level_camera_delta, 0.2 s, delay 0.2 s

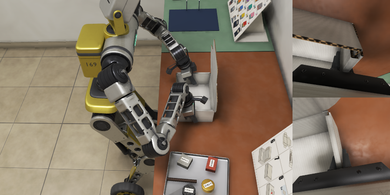R 139 1202 945, 33 94 -3, -7 -1 -100, 9. L 157 1200 1189, 39 92 -2, 7 -1 100, 10. Base. Camera 1221, -6 74 67, 100 7 0

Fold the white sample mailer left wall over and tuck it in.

R500504500500500499495 L500516500501499500498 B500500500
